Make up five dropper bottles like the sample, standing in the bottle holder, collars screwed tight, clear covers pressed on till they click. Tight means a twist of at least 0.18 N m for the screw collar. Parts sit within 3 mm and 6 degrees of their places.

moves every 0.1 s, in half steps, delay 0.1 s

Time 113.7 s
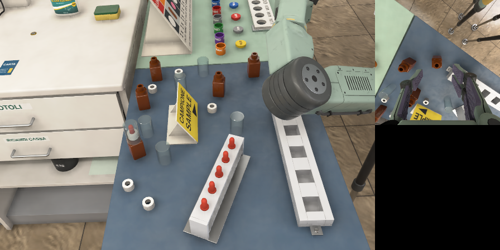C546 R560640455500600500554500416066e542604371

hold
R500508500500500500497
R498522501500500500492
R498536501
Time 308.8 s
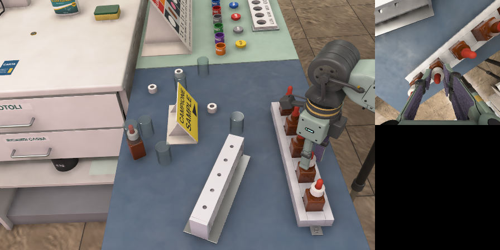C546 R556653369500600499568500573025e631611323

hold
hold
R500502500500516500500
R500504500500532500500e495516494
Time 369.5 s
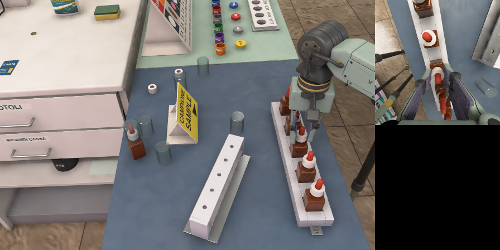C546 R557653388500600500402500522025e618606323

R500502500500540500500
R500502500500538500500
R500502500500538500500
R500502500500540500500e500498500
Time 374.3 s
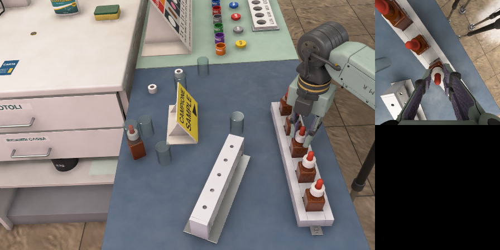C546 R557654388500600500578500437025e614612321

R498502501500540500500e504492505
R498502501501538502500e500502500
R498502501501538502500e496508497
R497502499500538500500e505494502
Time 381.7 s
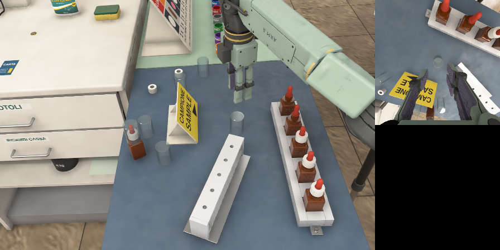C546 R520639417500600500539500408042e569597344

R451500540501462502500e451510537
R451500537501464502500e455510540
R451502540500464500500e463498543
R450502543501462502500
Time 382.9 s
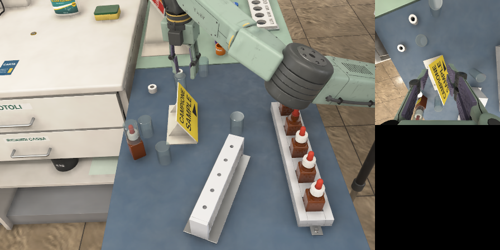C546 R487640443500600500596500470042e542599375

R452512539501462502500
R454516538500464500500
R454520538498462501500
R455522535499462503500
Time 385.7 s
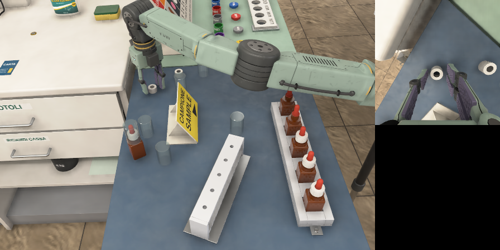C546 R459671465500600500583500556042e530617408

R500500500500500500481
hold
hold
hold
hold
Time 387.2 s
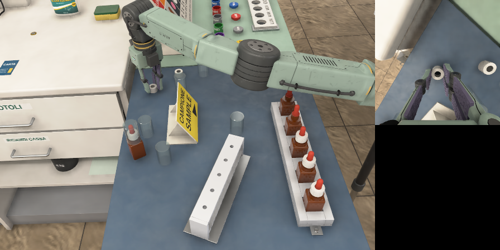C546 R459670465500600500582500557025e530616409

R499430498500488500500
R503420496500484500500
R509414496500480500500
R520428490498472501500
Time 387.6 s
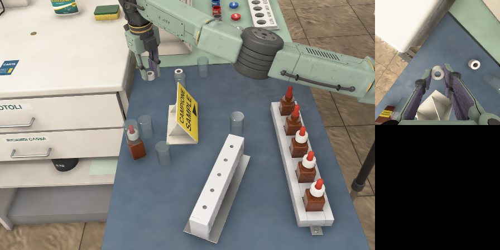C546 R459656465500600500577500564025e531610412

R533450486499466498500
R539470481499464498500
R541478480500464500500
R542482482500464500500
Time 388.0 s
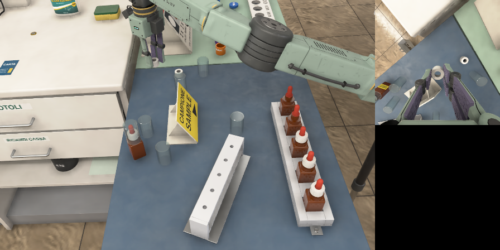C546 R466643462500600500559500581025e534603407

R547482482499462498500
R546484480501462497500e514484451
R547486477502462499500e512492447
R548488476499464498500e509502446
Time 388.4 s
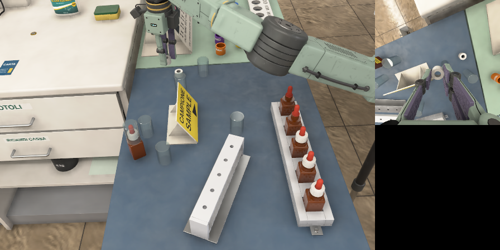C546 R476640458500600499534501594025e538597395

R550488475499464498500e511500450
R554490474499462498500e516498447
R553492472501464497500e515506448
R555494466501464497500e518502446
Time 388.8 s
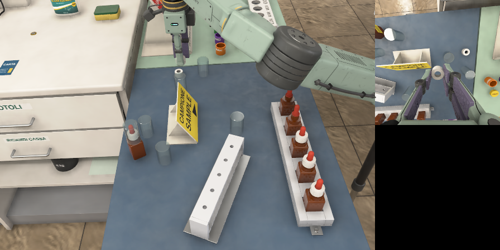C546 R487637453500600499507501600025e541596383

R558498463499462498500e525496443
R558498463500464500500e522506445
R561500461502462499500e523510442
R558500460501462497500e531500445
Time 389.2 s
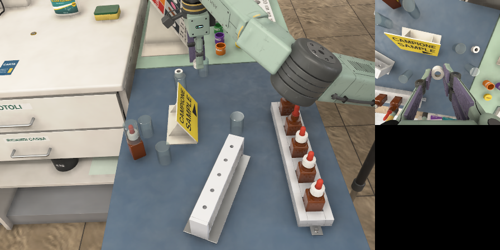C546 R499636445499600499479500598025e546597371

R557498461499464498500e539488452
R558498463499464498500e535494454
R558500463501462497500e526512454
R558500463501462497500e529512455
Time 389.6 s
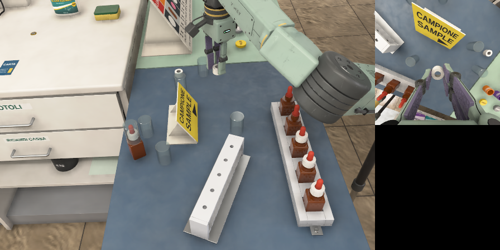C546 R512636437499600500453500588025e554596359

R556502464499464498500
R557502461499464498500
R556500459501464497500
R556498459501464497500
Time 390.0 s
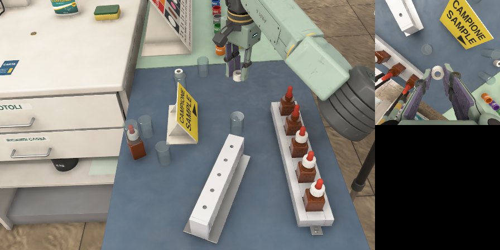C546 R525636429499600500430500571025e563596349

R558498460499462498500e557494461
R558498460499462498500e541516460
R558496460501464497500e541522460
R554496460501464497500e554508465
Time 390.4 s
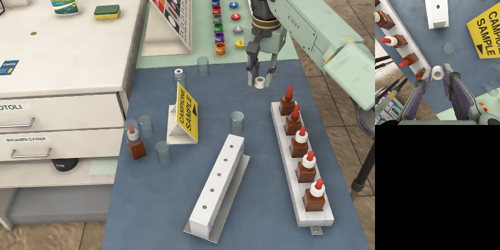C546 R538636420500600500412500548025e575596340

R554496460499462498500e565498468
R557498461499464498500
R555500462499464498500
R543508470499466498500
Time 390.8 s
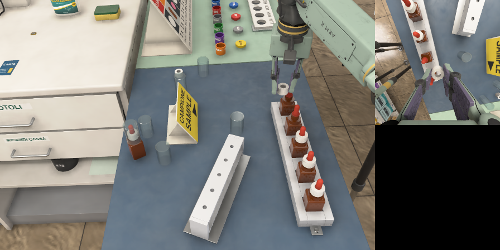C546 R550635411500600500402500522025e589597333

R529516481501470497500
R515520490501476497500e519510489
R505518496500484500500e498516492
R500512500500492500500e494510496
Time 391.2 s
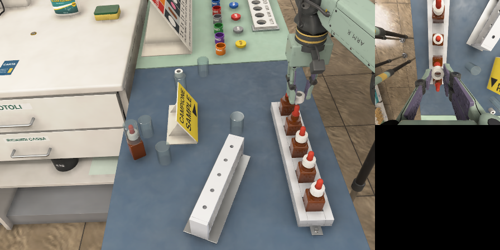C546 R558638407500600500400500499025e599597329

hold
hold
hold
R499504498
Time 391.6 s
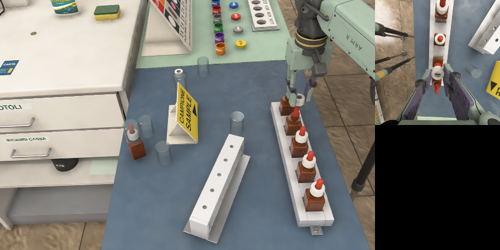C546 R558640407500600500400500495025e598599329

R500508500
R500512500
R499516498
R499520498
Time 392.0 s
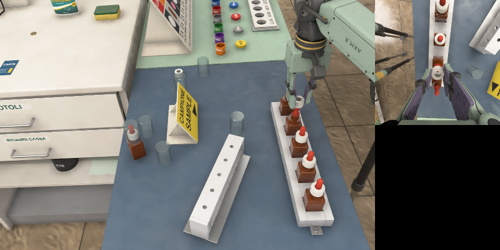C546 R557642407500600500400500496025e598599328

R498520501
R499518503
R501516502
R502512499
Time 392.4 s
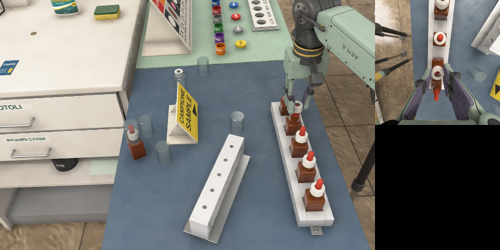C546 R557645407501600500400501496025e598601328

R502510499
hold
hold
hold
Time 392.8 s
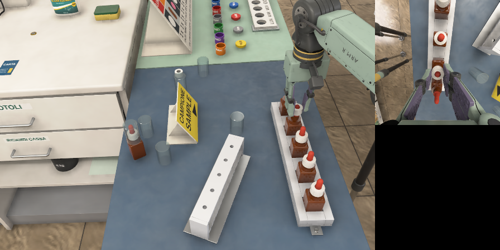C546 R558648407500600500400500496025e599601327

R500502500
R500504500
R498506501
R498508501
R500510500
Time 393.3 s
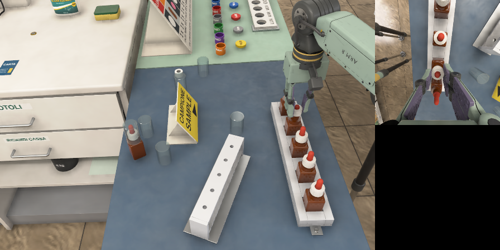C546 R557649407500600500400500496025e598601327

R502510499
R502508499
R500506500
hold
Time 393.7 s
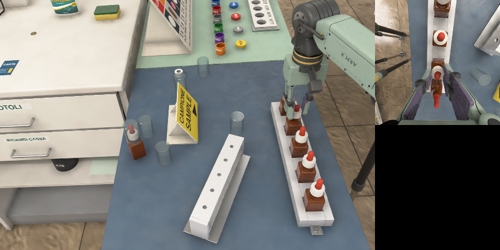C546 R557650407500600500400500496025e598602327

hold
R500504500500516500500
R501506502500534500500e477528494
R501506502500540500500e472534494
R502506499500540500500e478532495
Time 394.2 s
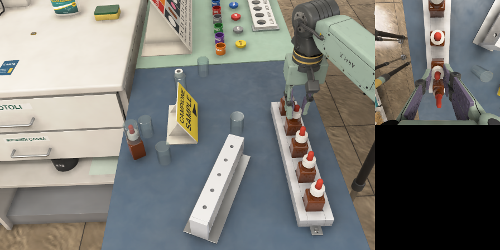C546 R557650407500600500400500508025e596605326

R502506499500540500500e478530495
R502506499500538500500e493510499
R503506501499540498500e503496501
R503506501499540498500e496506500
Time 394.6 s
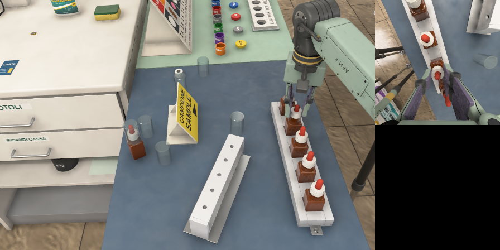C546 R558650407500600500405500532025e593609326

R503506501499540498500
R503506501500540500500e493510499
R503506501500540500500e506496499
R502506499499540498500e497506499
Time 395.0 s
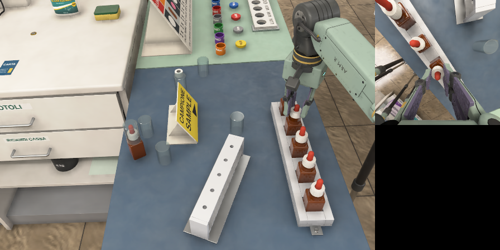C546 R558650407500600500421500561025e591610326

R502506499501540497500e493512499
R502506499501540497500e506498499
R502506499500542500500e504500498
R502506499500540500500e504500498
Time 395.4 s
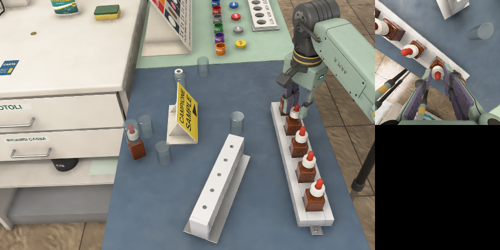C546 R558650407500600500442500582025e592610326

R502506499499540498500e506494499
R502506499499540498500e497506499
R502506499499540498500e493510499
R502506499499538498500e504496500
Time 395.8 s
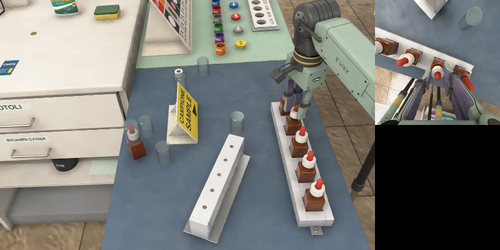C546 R558650407500600500466500594025e592610325

R502506499500540500500e502500499
R502506499500540500500e492512497
R502506499499540498500e500500500
R502506499499540498500e503498501
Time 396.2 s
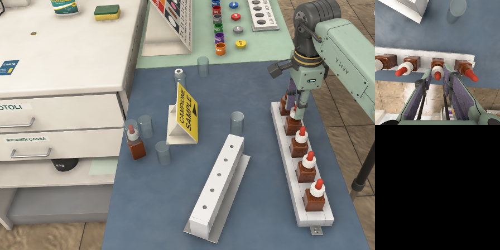C546 R558650406499600500494500600025e592611325

R502506499499540498500e493512499
R502506499499540498500e496506500
R503506501500540500500e504494500
R503506501500540500500e502500499
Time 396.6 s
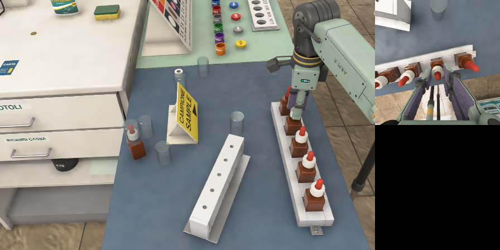C546 R558651406500600500527500596025e591611325

R502506499499540498500e506496499
R500506500499540498500e504498500
R500508500499540498500e494512496
R502508499500540500500e496508497
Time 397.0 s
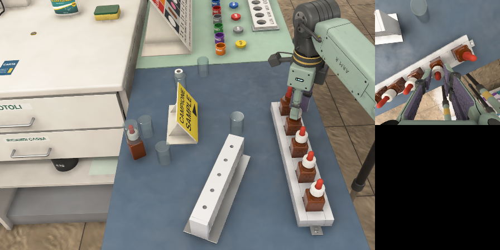C546 R558651406500600499550501586025e593610326

R502506499500540500500e506496499
R502506499499540498500e497504499
R502506499499540498500e493510499
R502506499499540498500e504496500
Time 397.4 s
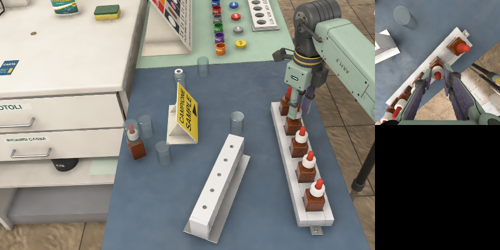C546 R558651406499600500576501565025e592611325

R502506499499540498500e502500499
R502506499500538500500e492514497
R501506497500540500500e502502499
R501506497499538498500e506496499
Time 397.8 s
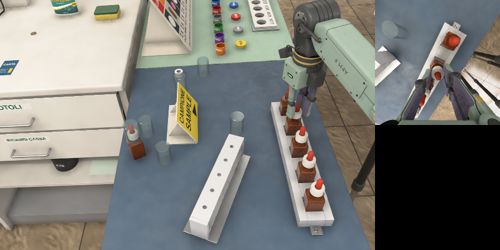C546 R558651406499600499590501544025e591611325

R502504499499524498500e503500501
hold
hold
hold
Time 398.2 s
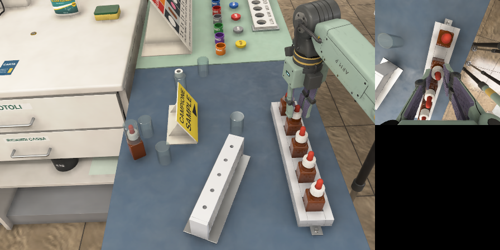C546 R558651406499600500597501524025e592611325

R502506499499516498500e499504498
R502506499499534498500e506494499
R502506499500540500500e502500499
R502506499500540500500e492512497
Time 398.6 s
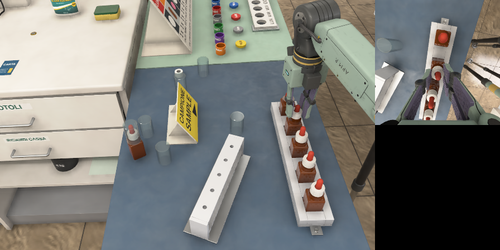C546 R558651406499600500599501512025e593610325

R502506499499540498500e500502500
R502506499499538498500e503498501
R502506499499538498500e493510499
R502506499499540498500e497504499
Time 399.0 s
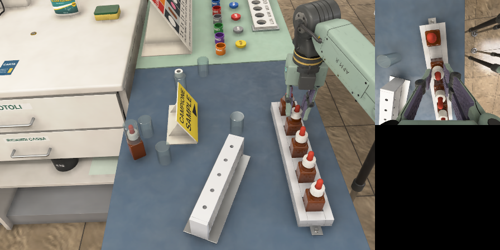C546 R558651406499600500599501483025e593611325

R502506499499540498500e504496500
R502506499499540498500e497506499
R502506499499540498500e493510499
R500506500499540498500e504496498
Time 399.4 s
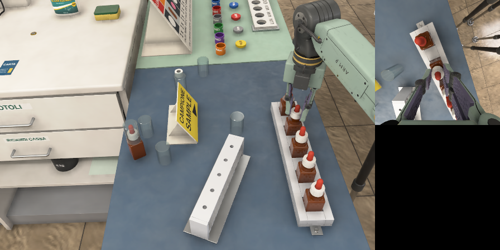C546 R558651406499600500589501455025e592611325

R500506500500540500500e502500499
R502506499500540500500e492512497
R502506499499540498500e502500499
R502508499499540498500e504496500
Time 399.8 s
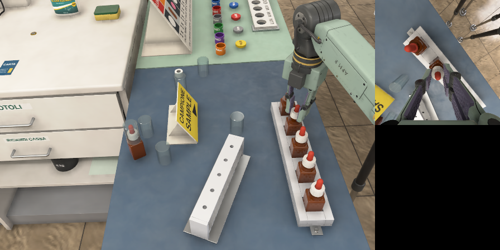C546 R558651406499600500573501431025e591612325

R502506499500540500500e502502499
R500506500500540500500e506494499
R500506500499540498500e502500499
R500506500499540498500e493512499
